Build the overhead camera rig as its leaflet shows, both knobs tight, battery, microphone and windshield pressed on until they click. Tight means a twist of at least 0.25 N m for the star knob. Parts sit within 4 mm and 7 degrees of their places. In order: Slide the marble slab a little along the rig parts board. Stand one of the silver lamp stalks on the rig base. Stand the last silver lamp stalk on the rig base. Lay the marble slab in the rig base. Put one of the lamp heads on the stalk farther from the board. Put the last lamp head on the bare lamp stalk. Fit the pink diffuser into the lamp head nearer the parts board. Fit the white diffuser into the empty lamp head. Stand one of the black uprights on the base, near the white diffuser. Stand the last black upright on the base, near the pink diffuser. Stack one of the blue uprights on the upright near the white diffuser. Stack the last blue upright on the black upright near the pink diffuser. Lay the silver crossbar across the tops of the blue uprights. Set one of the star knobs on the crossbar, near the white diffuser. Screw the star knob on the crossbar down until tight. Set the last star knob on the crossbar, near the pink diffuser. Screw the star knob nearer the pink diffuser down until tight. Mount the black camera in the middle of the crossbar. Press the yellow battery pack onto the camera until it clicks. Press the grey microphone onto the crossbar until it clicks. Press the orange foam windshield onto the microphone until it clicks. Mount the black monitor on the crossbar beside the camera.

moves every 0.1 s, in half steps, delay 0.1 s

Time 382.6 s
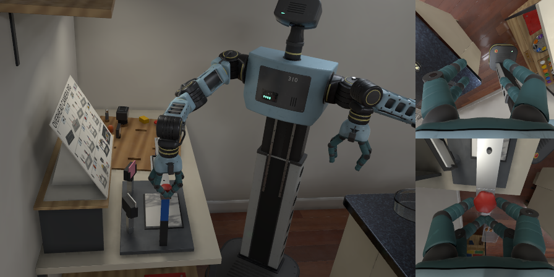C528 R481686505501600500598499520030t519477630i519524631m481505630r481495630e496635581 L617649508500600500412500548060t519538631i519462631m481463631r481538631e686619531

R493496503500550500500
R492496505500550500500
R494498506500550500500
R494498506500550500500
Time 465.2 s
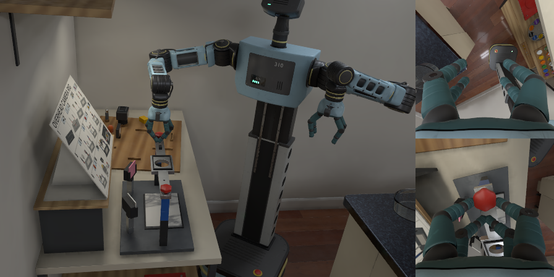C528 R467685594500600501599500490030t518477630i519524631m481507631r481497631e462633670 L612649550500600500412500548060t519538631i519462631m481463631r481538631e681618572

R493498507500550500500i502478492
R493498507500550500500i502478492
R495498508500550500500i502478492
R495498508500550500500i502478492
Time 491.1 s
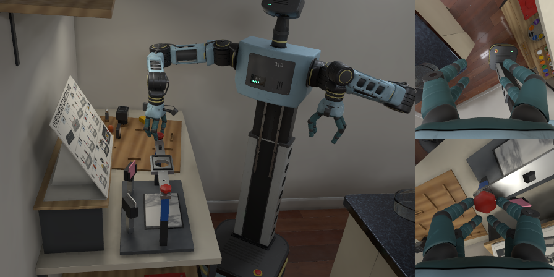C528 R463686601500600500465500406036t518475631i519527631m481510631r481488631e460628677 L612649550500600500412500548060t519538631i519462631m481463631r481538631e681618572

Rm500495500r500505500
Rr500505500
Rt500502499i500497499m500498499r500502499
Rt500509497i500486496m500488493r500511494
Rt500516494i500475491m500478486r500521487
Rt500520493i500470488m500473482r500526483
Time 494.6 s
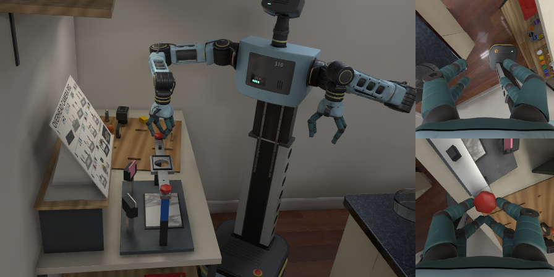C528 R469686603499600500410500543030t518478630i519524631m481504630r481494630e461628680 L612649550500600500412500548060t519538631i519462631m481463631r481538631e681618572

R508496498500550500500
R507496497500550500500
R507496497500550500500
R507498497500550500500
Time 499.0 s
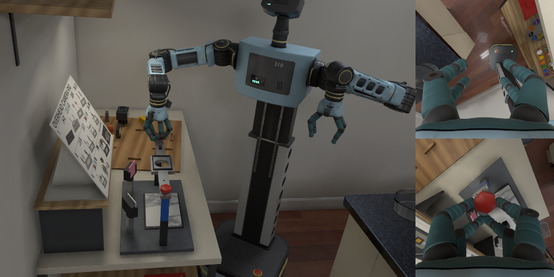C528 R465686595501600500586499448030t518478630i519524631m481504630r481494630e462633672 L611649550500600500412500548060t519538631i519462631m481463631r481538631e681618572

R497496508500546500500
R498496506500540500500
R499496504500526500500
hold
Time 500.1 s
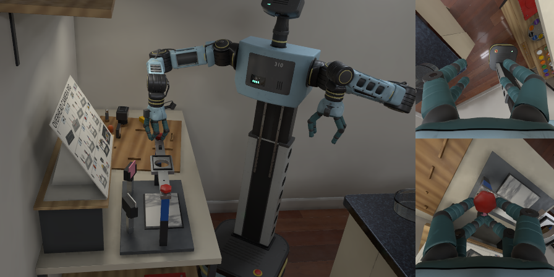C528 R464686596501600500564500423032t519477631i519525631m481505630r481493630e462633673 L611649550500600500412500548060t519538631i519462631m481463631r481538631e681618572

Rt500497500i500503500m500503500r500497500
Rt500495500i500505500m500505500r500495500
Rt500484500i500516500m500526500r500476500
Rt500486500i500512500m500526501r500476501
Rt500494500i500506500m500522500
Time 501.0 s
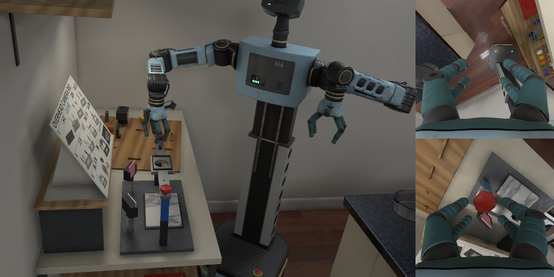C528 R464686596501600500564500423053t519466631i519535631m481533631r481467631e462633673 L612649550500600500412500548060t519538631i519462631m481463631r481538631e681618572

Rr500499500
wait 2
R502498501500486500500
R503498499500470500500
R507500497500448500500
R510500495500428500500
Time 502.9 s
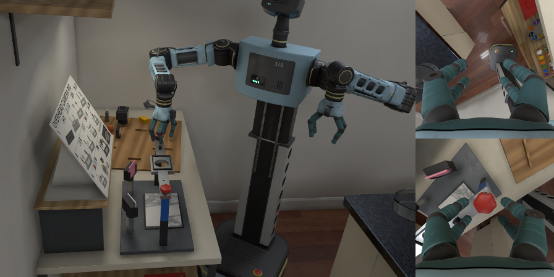C528 R471686597500600501543499590052t519466631i519535631m481534631r481466631e461631673 L612649550500600500412500548060t519538631i519462631m481463631r481538631e681618572

R503498521500382500500
R501498520500382500500
R497500519500384500500
R492500519500384500500e499488516
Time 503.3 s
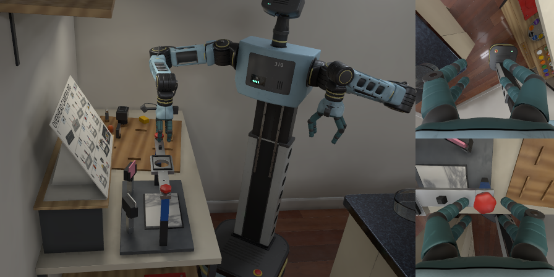C528 R471686600499600500475499597052t519466631i519535631m481534631r481466631e461631676 L612649550500600500412500548060t519538631i519462631m481463631r481538631e681618572

R491500518500382500500
R490500515498382499500
R487500513500382500500
R485498512500384500500
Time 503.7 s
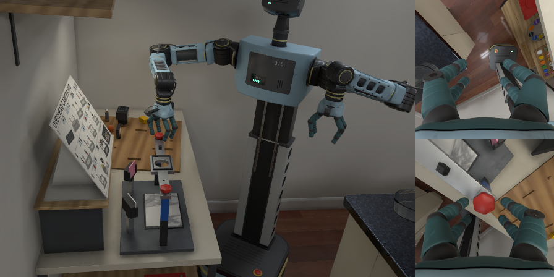C528 R469686603499600500419500559052t519466631i519535631m481534631r481466631e461629679 L612649550500600500412500548060t519538631i519462631m481463631r481538631e681617573

R483498508500384500500
R482498505500384500500
R484500502500382500500
R484500499500382500500
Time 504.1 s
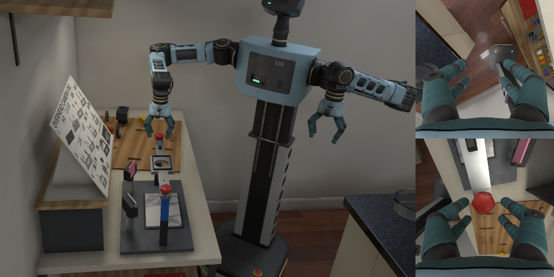C528 R466686604500600499400500495052t519466631i519535631m481534631r481466631e461628680 L612649550500600500412500548060t519538631i519462631m481463631r481538631e681617573

R483500496500382500500
R486498493500384500500
R487498491500392500500
R489498491500404500500
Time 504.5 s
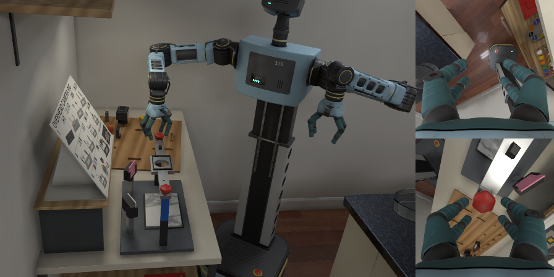C528 R464686602500600500426500433052t519466631i519535631m481534631r481466631e461628679 L612649550500600500412500548060t519538631i519462631m481463631r481538631e681617573

R493500493500424500500
R496500495500444500500
R499500497499466502500
hold
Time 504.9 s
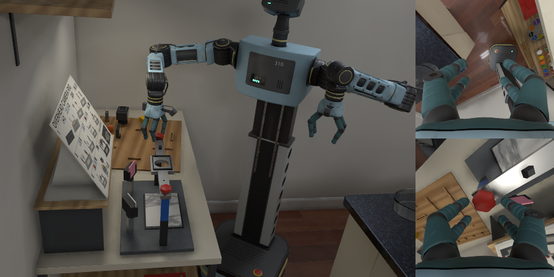C528 R462686601501600500459500409052t519466631i519535631m481534631r481466631e461629678 L612649550500600500412500548060t519538631i519462631m481463631r481538631e681617573

hold
R501498503500500500500
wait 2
R503500502t500502500i500496500m500496500r500504500
R506498502t500508499i500488498m500488498r500512498
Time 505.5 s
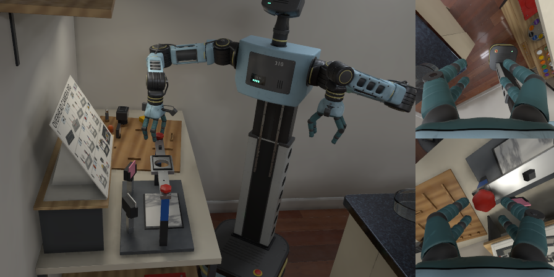C528 R462686601500600500465500406052t519466631i519535631m481534631r481466631e461629678 L612649550500600500412500548060t519538631i519462631m481463631r481538631e681617573

Rt500505500i500495500m500495500r500505500
Rt500505500i500495500m500495500r500505500
Rt500504501i500496501m500496501r500504501
Rt500504500
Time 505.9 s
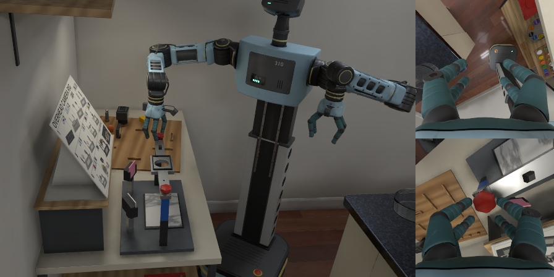C528 R463686601500600500465500406039t519472631i519527631m481527631r481473631e461629678 L612649550500600500412500548060t519538631i519462631m481463631r481538631e681617573

Rt500505500i500495500m500495500r500505500
Rt500501500i500500499m500495500r500505500
Rm500495500r500505500
Rm500495500r500505500
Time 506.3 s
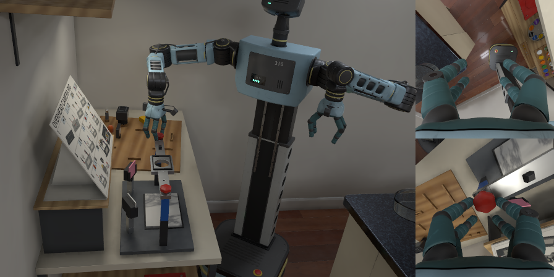C528 R463686601500600500465500406035t519475631i519526631m481521631r481479631e461629678 L612649550500600500412500548060t519538631i519462631m481463631r481538631e681617573

Rm500495500r500505500
Ri500501501m500495500r500505500
Rm500495500r500505500
Rm500495500r500505500
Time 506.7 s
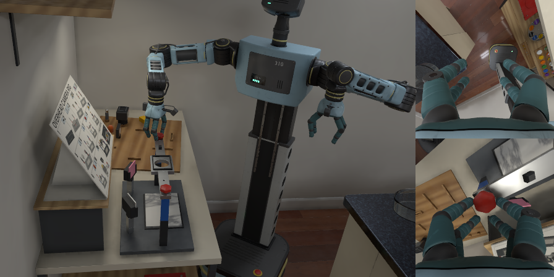C528 R463686601500600500465500406035t519475631i519526631m481516631r481484631e461629678 L612649550500600500412500548060t519538631i519462631m481463631r481538631e681617573

Rm500495500r500505500
Rm500495500r500505500
Rm500495500r500505500
Rm500495500r500505500
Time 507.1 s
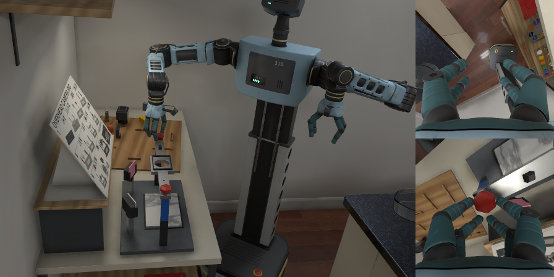C528 R463686601500600500465500406036t519475631i519527632m481510631r481490631e461629678 L612649550500600500412500548060t519538631i519462631m481463631r481538631e681617573

Rm500495500r500505500
Rt500507498i500488497m500491496r500509496
Rt500515495i500477492m500482489r500518489
Rt500520492i500470487m500474482r500526482
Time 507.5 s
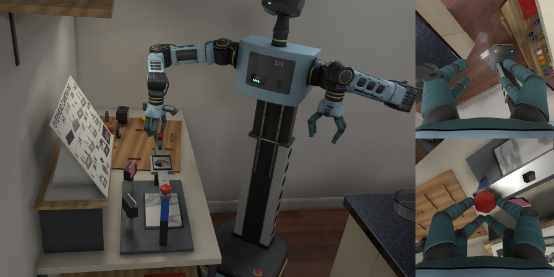C528 R463686601500600500465500406033t519476631i519525631m481506631r481494631e461629678 L612649550500600500412500548060t519538631i519462631m481463631r481538631e681617573

Ri500472488m500476484r500525484
Rt500519493i500471488m500475484
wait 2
R502498504500512500500e498494499
R504498505500526500500
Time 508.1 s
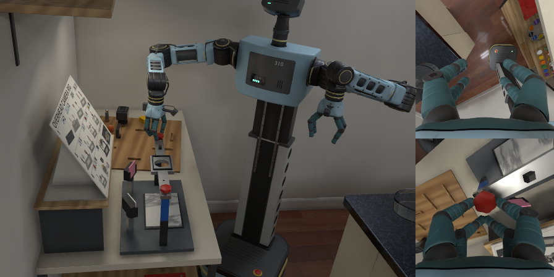C528 R463686601500600500465500406030t519477630i519524631m481505630r481495630e461629678 L611649550500600500412500548060t519538631i519462631m481463631r481538631e681617573

R506498506500538500500
R506498509500546500500
R506498509500548500500
R506498509500550500500
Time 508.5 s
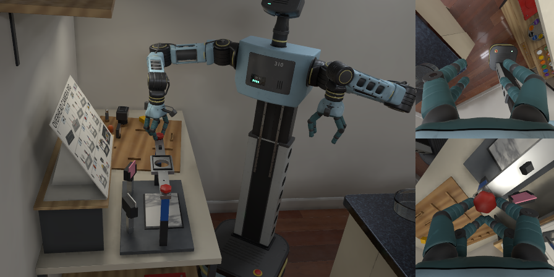C528 R463686602500600500446500416030t519477630i519524631m481505630r481495630e461628678 L611649550500600500412500548060t519538631i519462631m481463631r481538631e681618572

R507498507500550500500
R507498507500550500500
R507498507500550500500
R507498507500550500500
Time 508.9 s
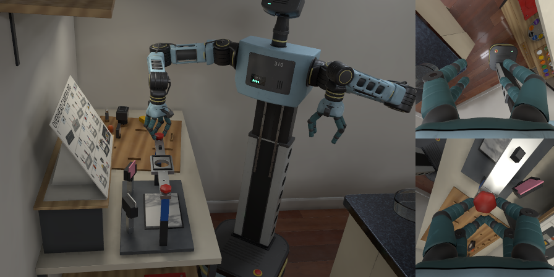C528 R464686602500600500426500433030t519477630i519524631m481505630r481495630e461628679 L611649550500600500412500548060t519538631i519462631m481463631r481538631e681618572

R508498505500550500500
R508498505500550500500
R509498504498550499500
R509498504498550499500
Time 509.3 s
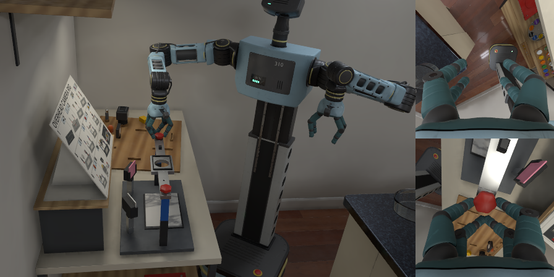C528 R465686603500600500408500460030t519477630i519524631m481505630r481495630e461628680 L612649550500600500412500548060t519538631i519462631m481463631r481538631e681618572

R509498504500550500500
R509498504500550500500
R509498504500550500500
R509498501500550500500
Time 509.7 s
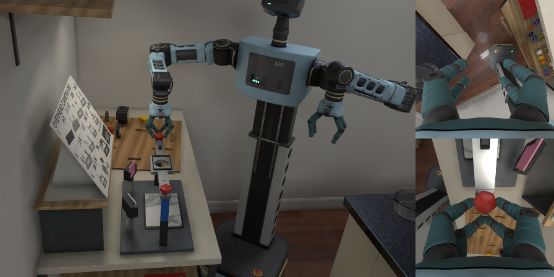C528 R467686604500600500401500489030t519477630i519524631m481505630r481495630e461628680 L611649550500600500412500548060t519538631i519462631m481463631r481538631e681618572

R509498501500550500500
R509498501500550500500
R509498501498550499500
R509498501498550499500
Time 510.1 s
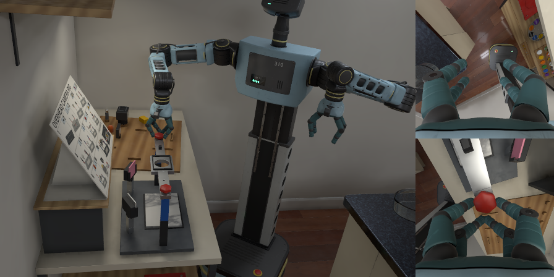C528 R468686604499600500402499518030t519477630i519524631m481505630r481495630e461629680 L612649550500600500412500548060t519538631i519462631m481463631r481538631e681618572

R507498500500550500500e499496494
R507498500500550500500
R508498498500550500500
R508498498500550500500
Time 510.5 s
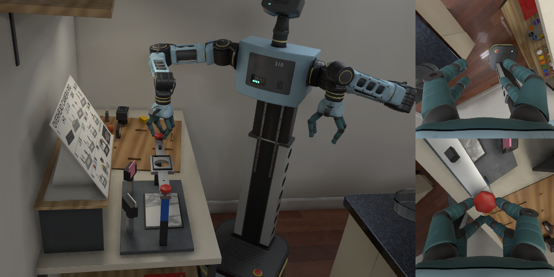C528 R469686603500600500411500546030t519477630i519524631m481505630r481495630e461629679 L612649550500600500412500548060t519538631i519462631m481463631r481538631e681618572

R508498498500550500500
R507498497500550500500
R507498497500550500500
R507498497500550500500
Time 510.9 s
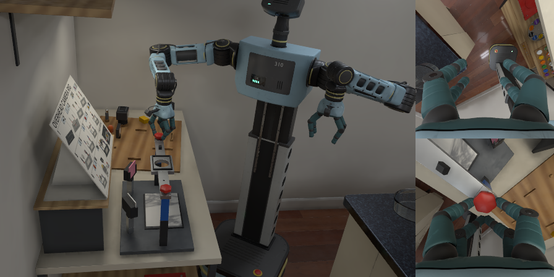C528 R470686602500600500428500570030t519477630i519524631m481505630r481495630e461629679 L611649550500600500412500548060t519538631i519462631m481463631r481538631e681618572

R507498497499550502500
R505498496499550502500
R505498496500550500500
R503498495498550499500
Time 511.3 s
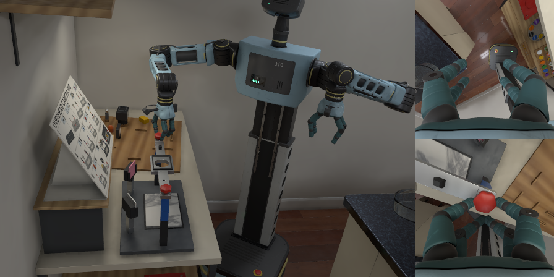C528 R471686602499600500449499586030t519477630i519524631m481505630r481495630e461630677 L612649550500600500412500548060t519538631i519462631m481463631r481538631e681618572

R503498495498550499500
R503498495499550502500
R503498495500550500500
R503498495500550500500
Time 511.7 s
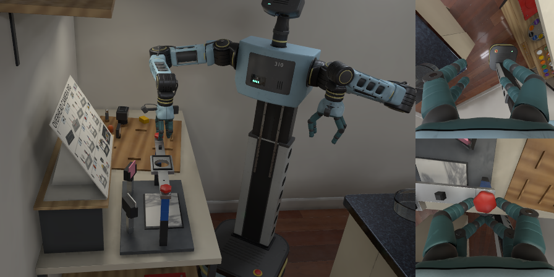C528 R472686600500600500479500598030t519477630i519524631m481505630r481495630e461630676 L612649550500600500412500548060t519538631i519462631m481463631r481538631e681618572

R501498496500550500500
R501498496500550500500
R501498496500550500500
R501498496499550502500
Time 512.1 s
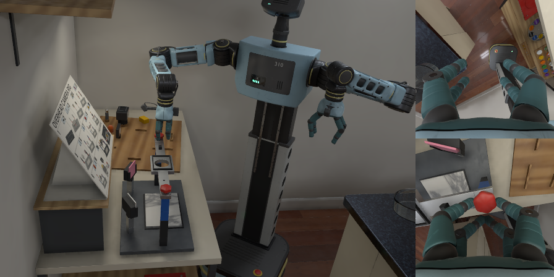C528 R472686599500600500509500600030t519477630i519524631m481505630r481495630e461631675 L611649550500600500412500548060t519538631i519462631m481463631r481538631e681618572

R501498496499550502500
R499498494500550500500
R499498494500550500500e499496490
R498498496500550500500
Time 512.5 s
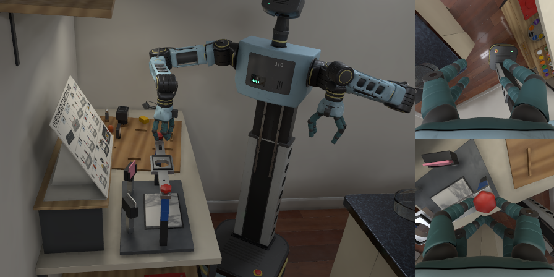C528 R472686598500600500537500593030t519477630i519524631m481505630r481495630e461632674 L611649550500600500412500548060t519538631i519462631m481463631r481538631e681618572

R498498496500550500500
R498498496500550500500
R498498496500550500500
R497498498499550502500
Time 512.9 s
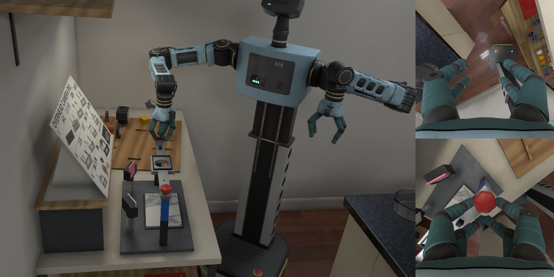C528 R471686596500600501563499578030t519477630i519524631m481505630r481495630e461631673 L611649550500600500412500548060t519538631i519462631m481463631r481538631e681618572

R495498497499550502500
R495498497500550500500
R494498498500550500500
R494498498500550500500
